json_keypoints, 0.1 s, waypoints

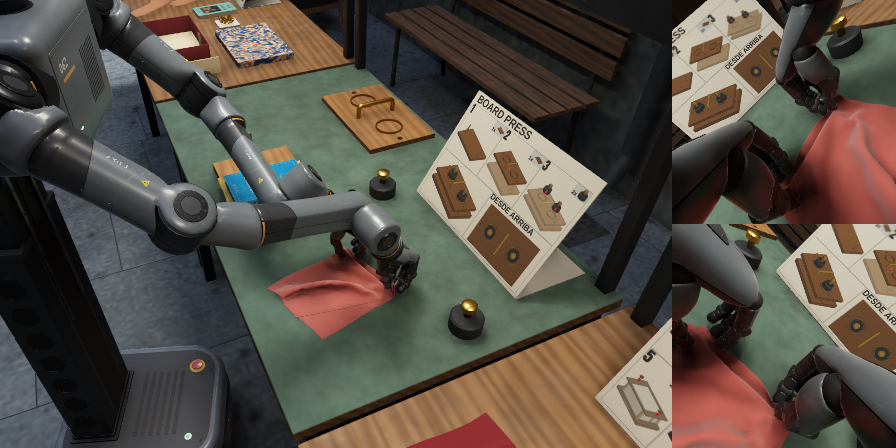R 682 -128 21, -12 -10 -99, 75 65 -16, 0, tips 16 44 121, 24 56 124, 6 56 124, -13 52 121. L 606 -28 24, -4 0 -100, -99 -14 3, 19, tips 17 -29 124, 25 -65 125, 6 -64 125, -14 -64 121. Base. Camera 510 -953 899, 5 76 -65, 100 -8 -1
{"right": {"points": [696.5, -116.7, 139.2, 674.3, -134.9, 22.2, 689.2, -122.0, 19.1], "thumb": [16.0, 43.8, 121.2], "index": [24.3, 55.6, 123.9], "middle": [5.6, 56.4, 123.8], "ring": [-13.0, 51.8, 121.0]}, "left": {"points": [609.9, -27.7, 143.8, 586.6, -30.5, 24.6, 624.8, -25.2, 23.2], "thumb": [16.7, -29.5, 123.7], "index": [25.1, -64.7, 124.7], "middle": [5.6, -64.4, 124.6], "ring": [-14.1, -64.3, 120.6]}, "base": [0.0, 0.0, 0.000]}

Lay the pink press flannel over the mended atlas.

{"right": {"points": [696.2, -116.6, 139.8, 673.9, -134.8, 22.9, 688.9, -121.9, 19.7], "thumb": [21.9, 71.3, 105.8], "index": [23.3, 37.6, 115.8], "middle": [5.6, 48.1, 119.6], "ring": [-13.2, 52.6, 121.1]}, "left": {"points": [609.8, -26.9, 136.8, 581.0, -30.8, 17.5, 632.4, -23.7, 16.2], "thumb": [16.7, -22.8, 123.7], "index": [25.4, -71.5, 124.6], "middle": [5.6, -71.1, 124.4], "ring": [-15.1, -71.3, 120.6]}, "base": [0.0, 0.0, -0.001]}
